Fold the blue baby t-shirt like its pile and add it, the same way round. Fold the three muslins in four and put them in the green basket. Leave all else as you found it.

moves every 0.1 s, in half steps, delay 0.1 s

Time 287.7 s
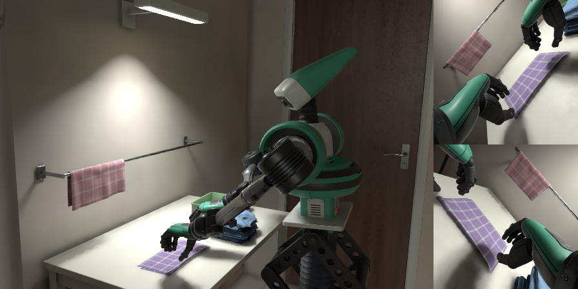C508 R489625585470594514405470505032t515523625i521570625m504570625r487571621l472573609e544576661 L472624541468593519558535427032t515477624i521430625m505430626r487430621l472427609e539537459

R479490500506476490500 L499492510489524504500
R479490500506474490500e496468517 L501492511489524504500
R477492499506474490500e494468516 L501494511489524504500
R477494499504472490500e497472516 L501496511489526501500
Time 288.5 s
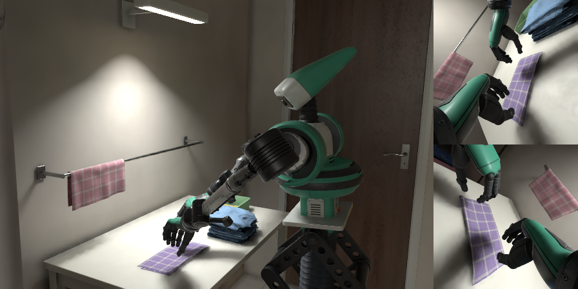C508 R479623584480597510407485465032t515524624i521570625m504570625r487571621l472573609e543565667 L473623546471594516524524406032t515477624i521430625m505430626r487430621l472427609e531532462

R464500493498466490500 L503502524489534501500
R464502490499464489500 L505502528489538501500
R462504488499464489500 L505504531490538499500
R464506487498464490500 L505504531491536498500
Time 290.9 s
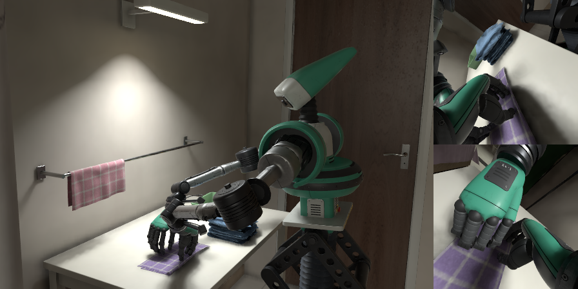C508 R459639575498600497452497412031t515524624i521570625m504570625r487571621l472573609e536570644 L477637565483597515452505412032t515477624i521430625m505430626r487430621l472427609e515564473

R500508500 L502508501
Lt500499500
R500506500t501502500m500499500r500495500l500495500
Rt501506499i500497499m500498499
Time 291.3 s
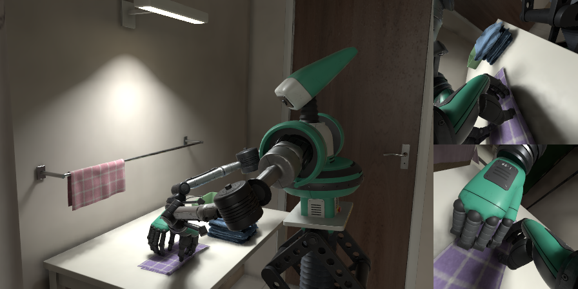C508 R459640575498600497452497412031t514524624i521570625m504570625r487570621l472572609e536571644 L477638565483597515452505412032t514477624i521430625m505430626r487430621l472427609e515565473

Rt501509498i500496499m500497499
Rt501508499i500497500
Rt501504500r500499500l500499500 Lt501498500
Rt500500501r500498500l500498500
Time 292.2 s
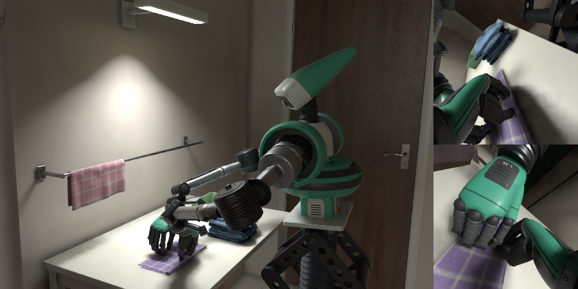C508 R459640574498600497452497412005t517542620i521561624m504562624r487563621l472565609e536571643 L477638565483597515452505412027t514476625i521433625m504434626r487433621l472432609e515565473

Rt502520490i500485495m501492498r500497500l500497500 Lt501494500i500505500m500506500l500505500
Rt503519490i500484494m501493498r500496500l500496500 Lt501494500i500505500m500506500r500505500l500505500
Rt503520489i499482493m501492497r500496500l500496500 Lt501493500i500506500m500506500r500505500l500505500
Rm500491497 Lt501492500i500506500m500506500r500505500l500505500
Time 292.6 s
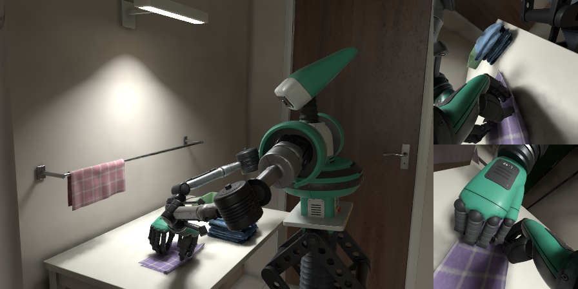C508 R459640574498600497452497412000t517548619i521561624m505559624r487559622l472561609e536571643 L477638565483597515452505412017t514472625i521438626m504442626r487439621l472438609e515565473

Rt503520489i499481493r500498500l500498500 Lt501492499i500506499m500506499r500505500l500505500
Rt503521489l500498500 L500508497t501491499i501507500m500507499r500505500l500505500
Ri500480492m500491496r500498500 Lt501491499m500507499r500505500l500505500
R499504502501500498500t503522488i500479492l500498500 Lt502492499i500500499m500506499r500505500l500505500
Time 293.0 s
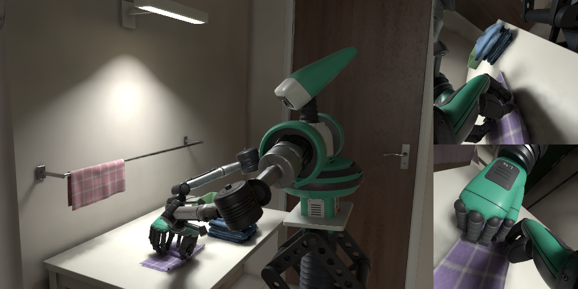C508 R460640574498600497452497412000t516548619i520561625m504558624r487556622l472558609e536571644 L477638565483597515452506412004t513465625i521444626m504448626r487445622l472444609e515565473

Rm501490496r500498500 Lt502492499i500499499r500505500l500505500
Lt503485495i499509497m501505497r500505500l500504500
R497504503l500499500 Lt505472488i499517495m501508496
Rt504523487i500478491m501490496r500499500 Lt507460478i498523490m502512493
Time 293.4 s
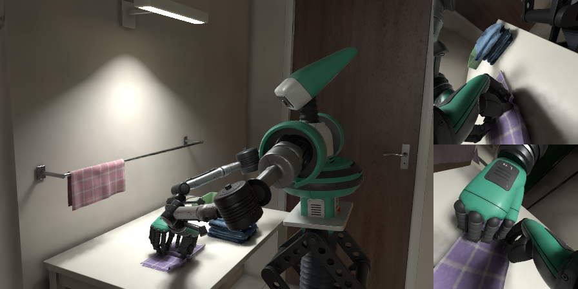C508 R460640574499600497452497412000t516548620i520561625m504557624r487554622l473556609e536571643 L477638565483597515452506412000t513463625i521447625m503449626r487451622l472450609e515565473

Lt508460478i498521490m502513493
Lt507460478m500514492
hold
hold
R497498503m500490496 L501504496
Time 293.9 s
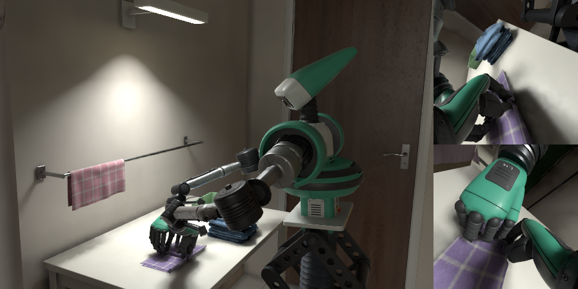C508 R460640574499600497453497412000t516548620i517561625m504557625r487553622l473555609e536571643 L477638565483597515452505412000t514461625i522449625m507447627r487452622l472451609e515565473

R497492503l500499500 L501496496
R497486503r500499500 L501488498
R497480503t504524486i503477491 L503482500i497520490
R497474503m501490495 L503476500
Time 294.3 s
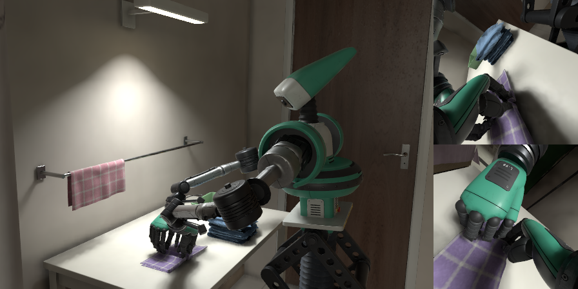C508 R459638574499600498452497412000t516548620i518561625m504556625r487553622l473555609e536571644 L477636565483597515452505412000t514461625i522449625m507447627r487452622l472451609e515564473

R499470502 L502472501
R499470502t502524486m501490495r500499500l500499500 L500472500
R499472502i490482492 L501474498i498521490
R499474502r500499500l500499500 L501476498
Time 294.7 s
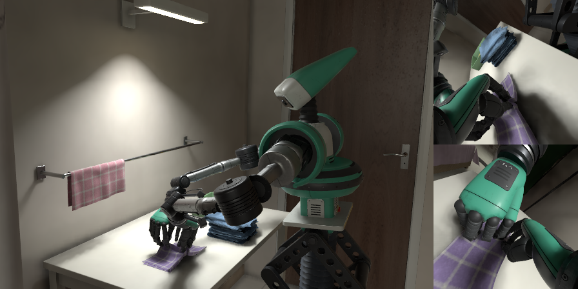C508 R459633575499600498452497412000t518549620i530557625m504555625r487552622l473554609e535568646 L477631565483597515452505412000t513461625i521449625m507447627r487452622l472451609e515561472

R499476502i492480491e496482507 L503478500t507460478
R499478502i497477490 L503482500m498515492
R497482503 L503486500
Lm500516492
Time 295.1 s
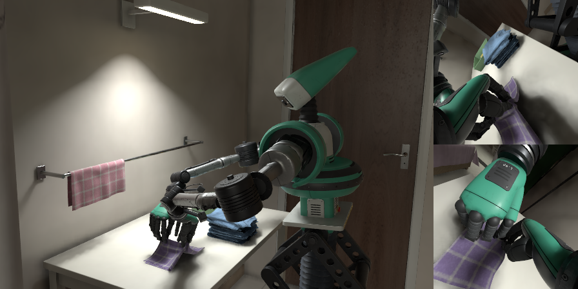C508 R459628574499600498453497412000t517550619i519561626m504555624r487551622l473553609e535565647 L477626565483597515452505412000t513461625i521449625m504448627r487452622l472451609e515559471

R497496503500500500500 L503498500t508459478i498522490
Li498522489
hold
Lt508458477m504513493
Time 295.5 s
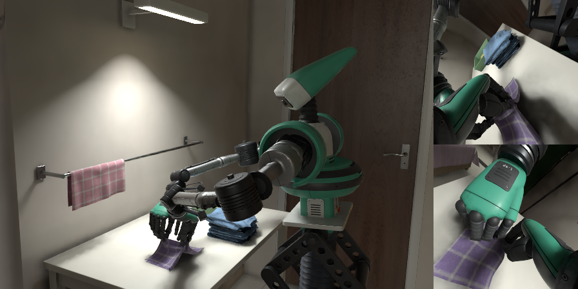C508 R459627574499600498453497412000t519550620i516561626m504553624r487551622l473553609e535565648 L477626565483597515452505412000t512461625i521449626m502451626r487453622l472451609e515559471

Li498523489
hold
hold
hold
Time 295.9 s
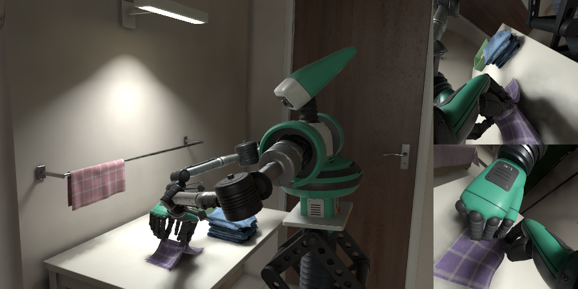C508 R459627574499600498453497412000t519550620i516562626m504553624r487551622l473553609e535565647 L477626565483597515452505412000t512461625i521449626m502451626r487453622l472451609e515559471

R499490502 L503492500
R499482502 L503482500
R499474502 L503474500
R497472503 L502472501
R497468503 L500472500
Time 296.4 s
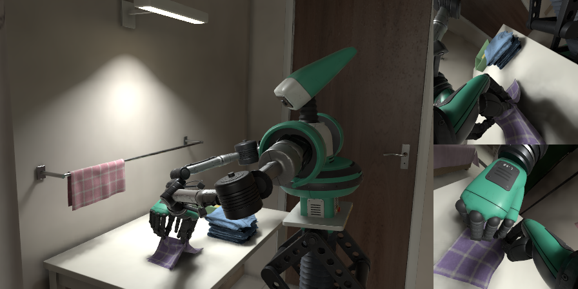C508 R459624574499600498453497412000t519550620i516562626m504553624r487551622l473553609e534563649 L477622565483597515452505412000t512461625i520449626m502451626r487453622l472451609e515557470

R497466503 L502470501
R499464502 L502466501
R499462502 L502462501
R497460503 L500460500
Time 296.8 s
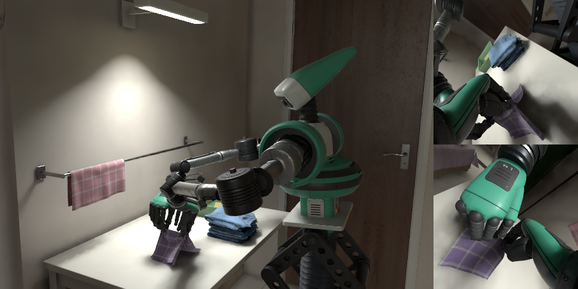C508 R459617575499600498453497412000t519550620i516562626m504553624r487551622l473553609e534560650 L477615565483597515452505412000t512461625i520449626m502451626r487453622l472451609e516554470

R497458503 L500460503
R495454509e496472507 L498456506
R492452515 L495454512
R487450524 L490450523
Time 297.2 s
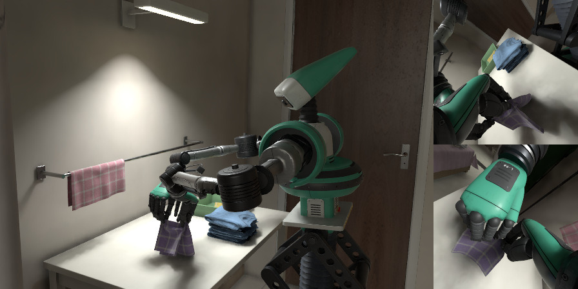C508 R459610575499600498453497412000t519550619i516562626m504553624r487551622l473553609e534556651 L477608566483597515452505412000t512461625i520449626m502451626r487453622l472451609e515553470

R482448532 L487450534
R482448542 L482452542500498500500e465532534
R481456550 L482458548
R483464559l500499500 L486464559
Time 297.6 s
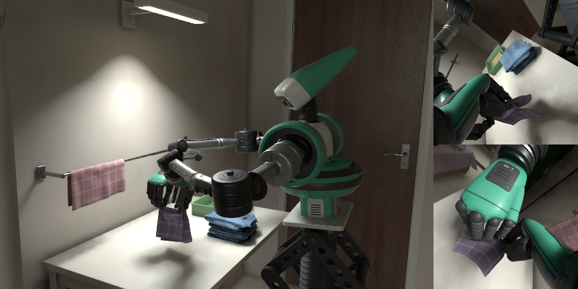C508 R456600581499600498453497412000t519550619i516562626m504553624r487551622l473553609e534552653 L474598572483597515452505412000t512461625i520449626m502451626r487453622l472451609e511558474

R488470569 L490472569
R493476584 L496478584
R497478598e522490551 L500480598
R505482610e527492558 L506482609
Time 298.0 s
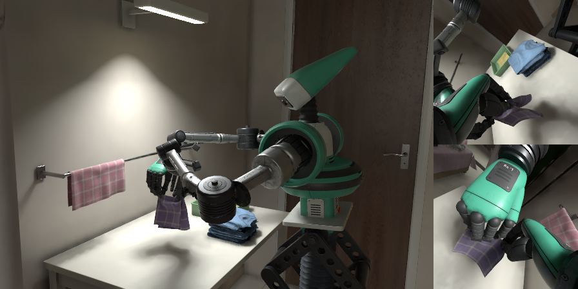C508 R454593595499600498453497412000t519550619i516562626m504553624r487551622l473552609e536550659 L472592585483597514452505412000t512461625i520449626m502451626r487453622l472451609e501566487

R510484613e532496560 L513486612
R523490608e538502563 L526492607
R531494601e544504562 L534496601
R538498599e550504562 L541496599
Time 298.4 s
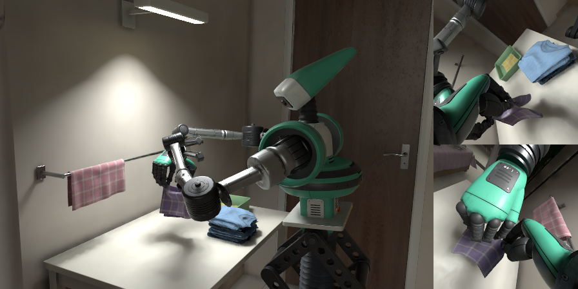C508 R457591620498600497453497412000t519550619i516562626m504553624r487551622l473552609e545550675 L475589610483598514452504412000t512461625i520449626m502451626r487453622l472451609e491571511

R542498598 L546498599
R545498598 L548500597
R543498596 L548500595
R541500589 L544500589
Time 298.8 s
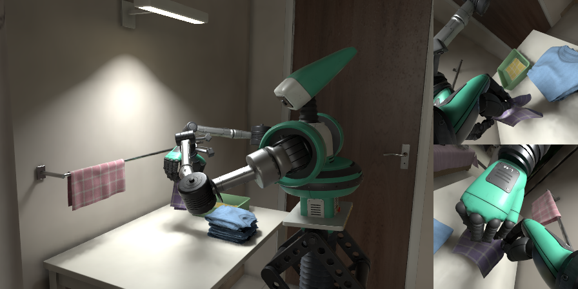C508 R466590640498600498453497412000t519550619i516562626m504553624r487551622l473552609e556551687 L484589630483598514453504412000t512461625i520449626m502451626r487453622l472451609e488572528

R539500580e548498536 L542500579
R535498570 L540500570
R534498561 L537502561
R532502555 L536504553
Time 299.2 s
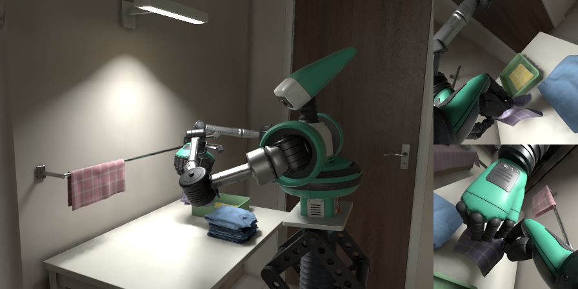C508 R473590654498600497453497412000t519550619i516562626m504552624r487551622l473552609e564551692 L491589644483598514453504412000t512461625i520449626m502451626r487453622l472451609e488571539

R532506549 L536506547
R531508540 L534506543
R529508536 L534508537
R526506531 L532508530
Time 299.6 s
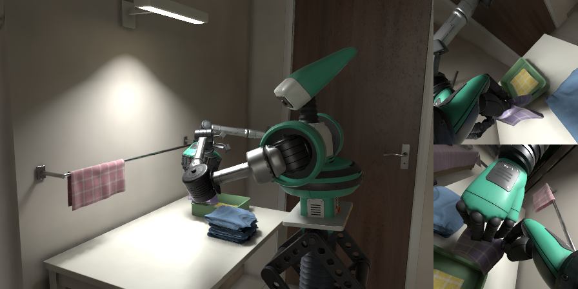C508 R480592664499600498453497412000t519550619i516562626m504552624r487551622l473552609e571553696 L498590654483598514453504412000t512461625i520449626m502451626r487453622l472451609e490571548

R524506527 L529508525
R521506521e523496510 L526508522
R518506519 L523506520
R511502512 L515504510
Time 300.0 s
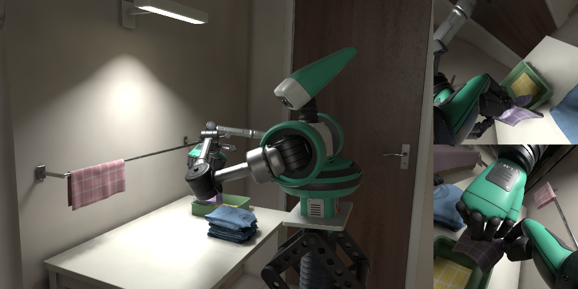C508 R486593669499600498453497412000t519550619i516562626m504552624r487551622l473552609e577553698 L503592659483598514453504412000t512461625i520449626m502451626r487453622l472451609e492571553

hold
hold
L503500500
hold
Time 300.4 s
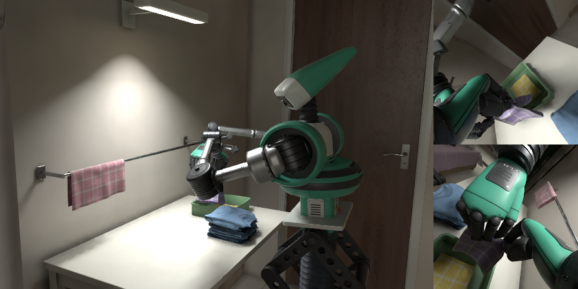C508 R487594671499600498453497412000t519550619i516562626m504552624r487551622l473552609e579553699 L505592661483597514453504412000t512461625i520449626m502451626r487453622l472451609e493571555

hold
hold
hold
hold
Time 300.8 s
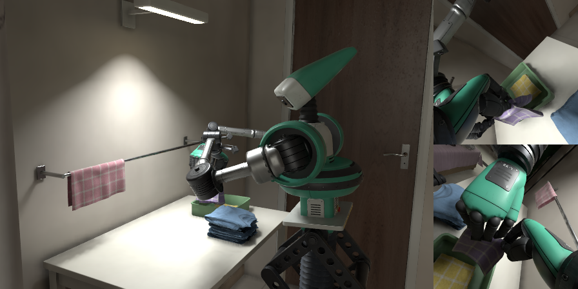C508 R487594671499600498453497412000t519550619i516562626m504552624r487551622l473552609e579553699 L505592661483597514453504412000t512461625i520449626m502451626r487453622l472451609e493571555

hold
hold
hold
hold
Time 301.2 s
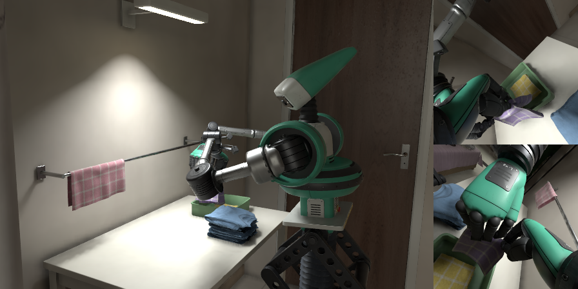C508 R487594671499600498453497412000t519550619i516562626m504552624r487551622l473552609e579553699 L505592661483597514453504412000t512461625i520449626m502451626r487453622l472451609e493571555

R492498491 L497500492
R486498485 L492500485
R483500480 L487502481
R482500479 L484502478
R480502477 L484504478
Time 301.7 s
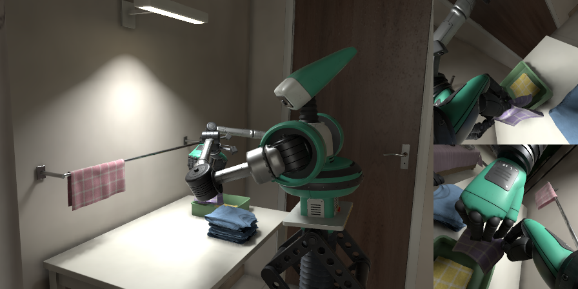C508 R485594668499600498453497412000t519550619i516562626m504552624r487551622l473552609e577553698 L503592659483597514453504412000t512461625i520449626m502451626r487453622l472451609e492572552

R480502477 L486504477
R482504479 L486506477
R482504479 L486506477
R482506479 L486508480
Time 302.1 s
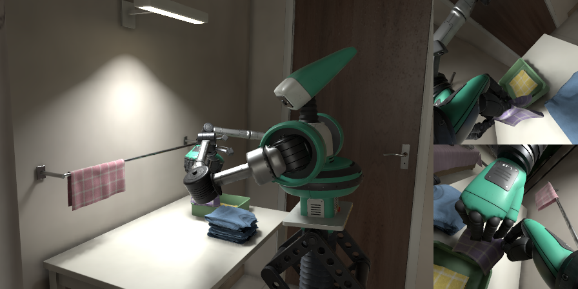C508 R481595663499600498453497412000t519550619i516562626m504552624r487551622l473552609e572554696 L499593653483597514453505412000t512461625i520449626m502451626r487453622l472451609e491573546

R483508480 L487510481
R485514481 L489516482
R486518483 L490520484
R488526484 L490526484
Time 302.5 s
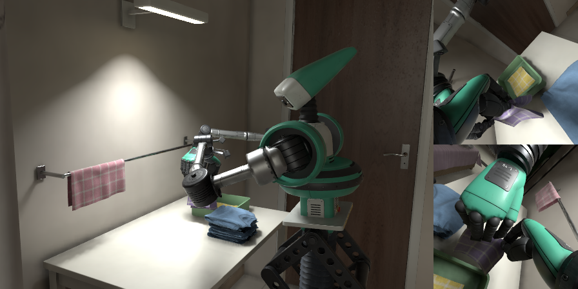C508 R478597660499600498453497412000t519550619i516562626m504552624r487551622l473552609e569555695 L496595650483597514453505412000t512461625i520449626m502451626r487453622l472451609e490574543

R489530488e491506495 L493532486
R494530495 L498532493
R502526504 L506530502
R513524519 L515526519
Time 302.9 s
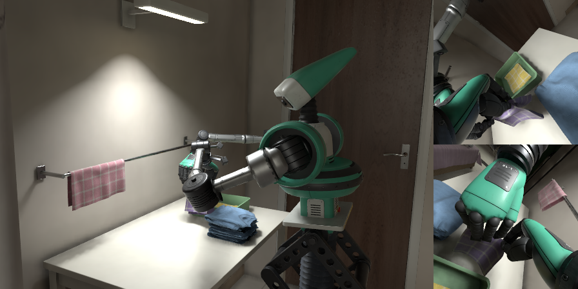C508 R477603657499600498453498412000t519550619i516562626m504552624r487551622l473552609e567556694 L494601647483597514453505412000t512461625i520449626m502451626r487453622l472451609e491577540

R521522531 L526524531
R525518541 L531522540
R530518545 L536518544
R534514549 L539516547
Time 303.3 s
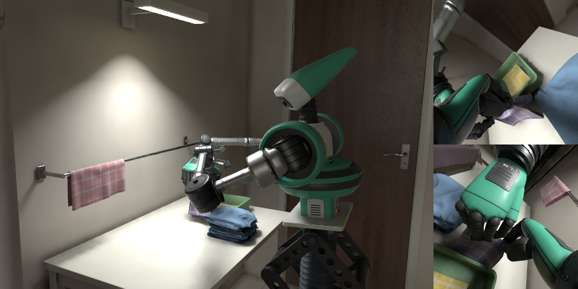C508 R481608664499600498453497412000t519550619i516562626m504552624r487551622l473552609e574559696 L499607654483597514453504412000t512461625i520449626m502451626r487453622l472451609e493579547

R537512551 L543514551
R538512554e539494516 L546514554
R539514555 L545516555
R538518557 L542520555
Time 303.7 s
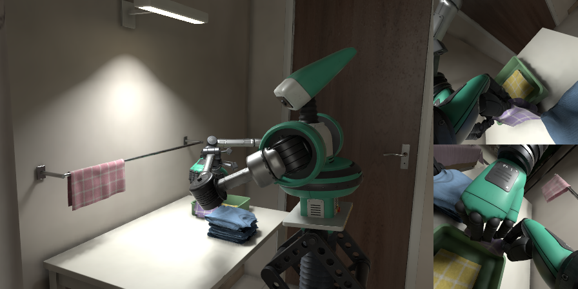C508 R488611673499600498453497412000t519550619i516562626m504552624r487551622l473552609e580559699 L506609663483598514453504412000t512461625i520450626m502451626r487453622l472451609e496579554

R535524554 L541526554503502500500e524500545
R531528553 L537528551504500498500e521496540
R529528549 L536530547504500498500e514486536
R526528544 L533530542504500498500e511480533
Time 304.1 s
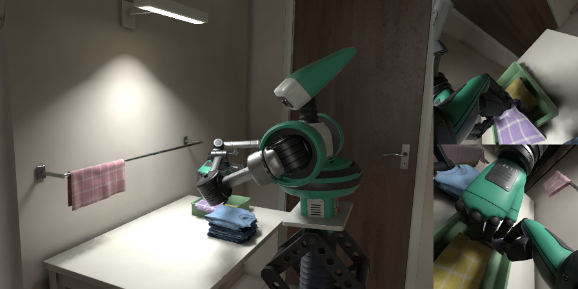C508 R497617685499600497453497412000t519550619i516561626m504552624r487551622l473552609e588559700 L514615675484598515453506412000t512461625i520450626m502451626r487453622l472451609e502578566

R521528540 L528528538e509480529
R517526536 L524528534504500498500e510484528
R515526532 L522528530504500498500e512488523
R513524530 L519524527504500498500e516494522
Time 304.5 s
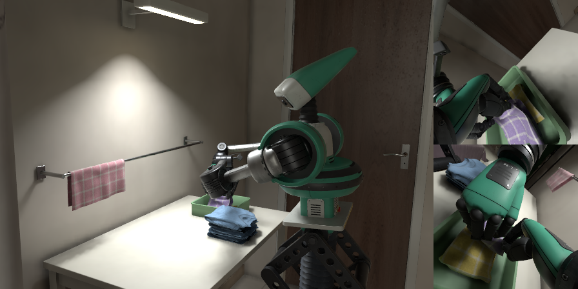C508 R501622692499600497453497412000t519550619i516561626m504552624r487551622l473552609e590560701 L519620682484597516453507412000t512461625i520449626m502451626r487453622l472451609e503575571

R513522527 L520524526504502498500
R513520525 L520524523504502498500
R512520523 L518522521504500498500
R510518522 L515520519
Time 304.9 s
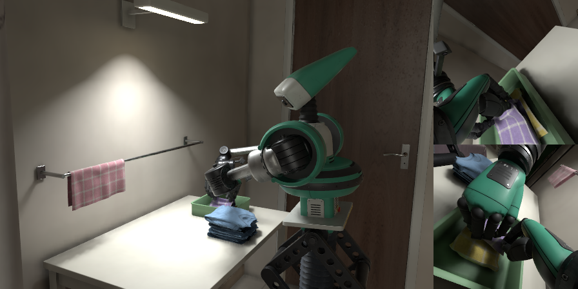C508 R505628698499600497453497412000t519550619i516561626m504552624r487551622l473552609e591562700 L522626688485597519452510413000t512461625i520449626m502451626r487453622l472451609e508575576

R507516519 L515518519
R507514517 L515516516503500500500
R505512515 L514514515504500498500
R504510514 L512512513
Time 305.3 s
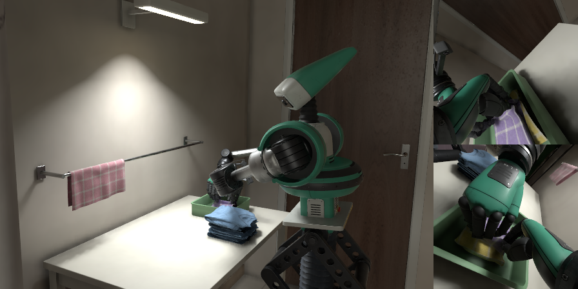C508 R507631702499600497453497412000t519550619i516561626m504552624r487551622l473552609e591563700 L524630692486597520453511412000t512461625i520449626m502451626r487453622l472451609e512576579

R504508511 L511510512
R502504507
hold
hold
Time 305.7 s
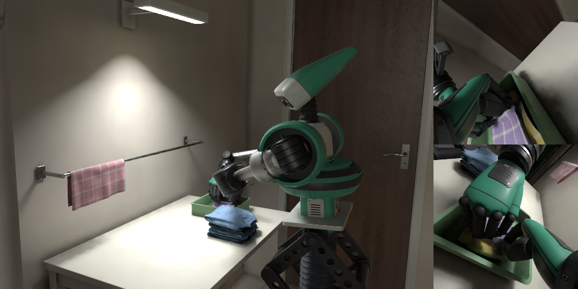C508 R508633704499600497453497412000t519550619i516561626m504552624r487551622l473552609e591564700 L525631694486597521453512413000t512461625i520449626m502451626r487453622l472451609e514576581

L504502498
Rt501523487 Lt508458478
R497500500t499514493i504480492m500497498r500503500l499504500 Lt506469485i499514493m503507495r500496500l499496500
R497502500503500500500t497495501i504492496m500505500r500509500l498509500 L504502501t504491495i500498499m502495498r500492500l499491501
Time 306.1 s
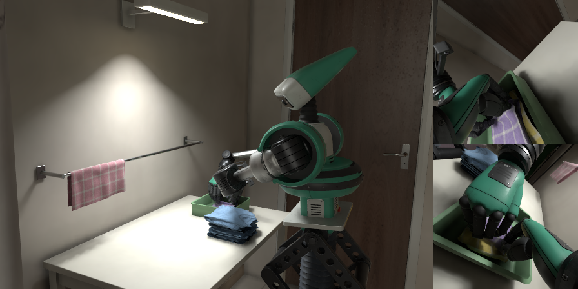C508 R508633704499600497453497412000t519550620i516562626m504552624r487551622l473553609e591564700 L525631694486597521453512413000t512461625i520449626m502451626r487453622l472451609e514576581

R499502502t495482505i503500499m500511502r500511500l500509500 L504504501501500498500t503507499i501493499m501488500r499482502l500484501
R499500502503500500500t493479505i501502499m500512502r500509500l500507500 L504502501t503511500i501488499m501487499r500487500l500488500
R500498503504500498500t495482503r500505500l501506500 L503500503501500498500t503513501i501488500m501489500l501494499
R502498501504500498500t499493500m500502500 L502500504503500500500t500506501i500493501m501496500l501497499
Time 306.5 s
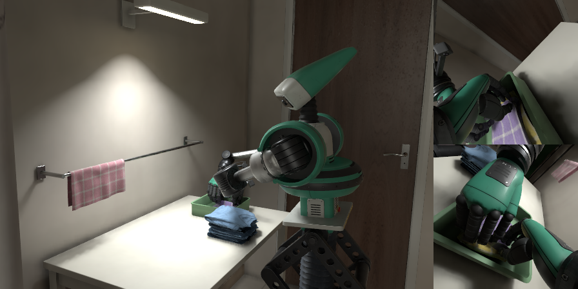C508 R508633704500600500453500412019t515530625i521563625m504564625r487563621l472564609e591563700 L526632694487597522453513413018t515469624i521437625m504436625r487436622l472435610e515577581

R503496505504500498500t500499500 L503498505504500498500t500501500i500499500
R505494507505502497500t501502500 L505494507504500498500l500499500
R503490505 L503490505504500498500t500499500
R503486503t500501500 L502486504e492488501
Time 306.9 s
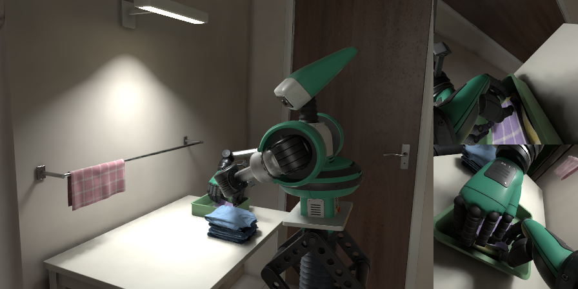C508 R509632706501600503452503412020t515529624i521564625m504564625r487564622l473566609e591562700 L527631696488596524453516413020t515471624i521436625m504436625r487436622l473434609e515577581

R503476500 L500476500501500498500e483478498
R501466498 L501466498501500498500e480476496
R500458497 L500458497
R498456493 L498456493
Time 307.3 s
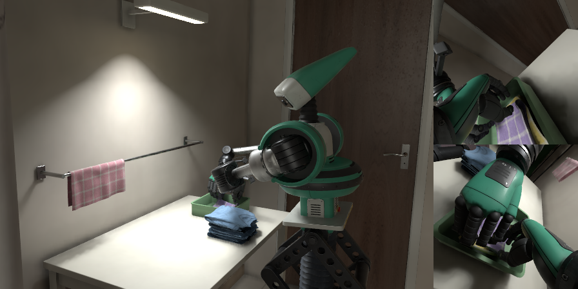C508 R509627706501600503452503412020t515530624i521564625m504564625r487564622l473566609e593561701 L527626696489596525453517413019t515470624i521436625m504436625r487436622l473434609e512573581

R496454486 L495454485497500503500
R493456478496498502500 L492456479495500503500
R495472482 L495472485
R498490493
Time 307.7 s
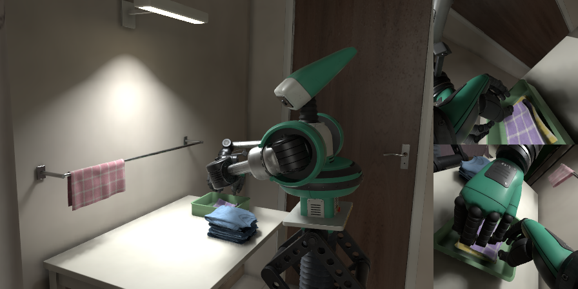C508 R508618702501600502453502412020t515530624i521564625m504564625r487564622l473566609e594558702 L526617693487596523453515413019t515470624i521436625m504436625r487436622l473434609e507569579

hold
hold
hold
L501498498
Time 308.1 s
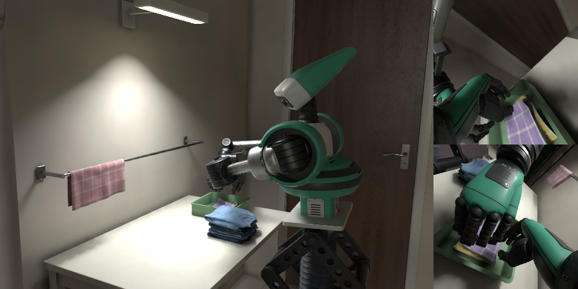C508 R508618702501600501453501412020t515530624i521564625m504564625r487564622l473566609e594558702 L526616692487597523453515413019t515470624i521436625m504436625r487436622l473434609e507569578

R501494498500502500500t500494500i500506500m500506500r500506500l500506500 L497494492t500506500i500494500m500494500r500493500l500493500
R501484498500506503500t500491500i500509500m500509500r500510500l500510500 L490484481501496498500t500509500i500491500m500491500r500490500l500491500
R500474500500508503500r500508500l500508500 L487476470501492498500r500492500l500492500
R500470497499510504500 L483472464501490498500
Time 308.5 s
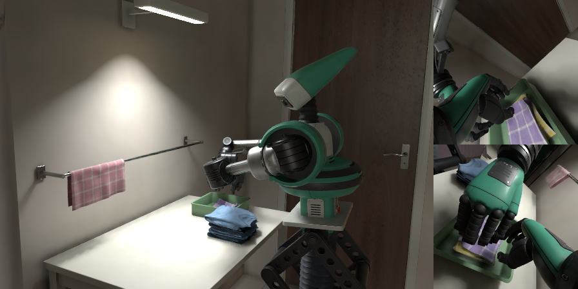C508 R508615702500600501450501413035t515522624i521572625m504572625r487573622l473575609e596557702 L524614689487596523456516412035t515478624i521428625m504428625r487427622l473426609e503568575

R500466494499510504500e520482504 L482470460501490498500
R500464494499512504500 L482468460501490498500e476512458
R498462493498514506500 L480468456501488498500e493544457
R497462492498514506500 L477468453503486497500e507566456
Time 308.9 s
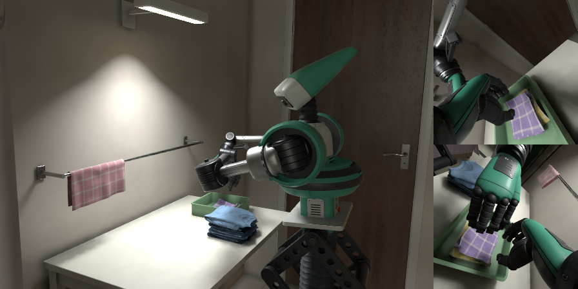C508 R507609701497600501444499417037t515521624i521573625m504573625r487573622l473575609e599555703 L521608682487596524462517409037t515479624i521427625m504427625r487426622l473424609e499569568

R498460490498514506500 L472466449503486497500e514568457
R498462487498514506500 L469466447501484498500e519564460
R496462486498516506500 L468466443501484498500e522560463
R495462485498516506500 L466464441503484497500e524554463
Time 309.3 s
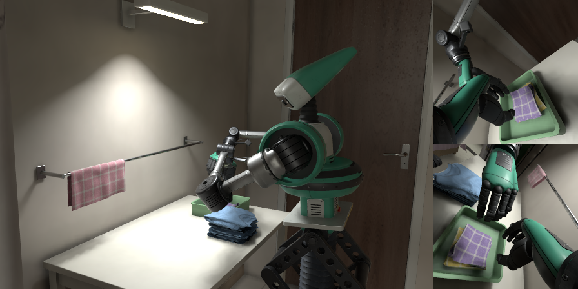C508 R506600699492600500434495425037t515521624i521573625m504573625r487573622l473575609e605552703 L514600670486596525473520406037t515479624i521427625m504427625r487426622l473424609e502585557

R493464483495518506500 L465466437503482497500e524548463
R491464476495518506500 L460468433503480497500e526544464
R487466470496520507500 L459468432503480497500e525540466
R483466461496520507500 L454468431503480497500e523534467
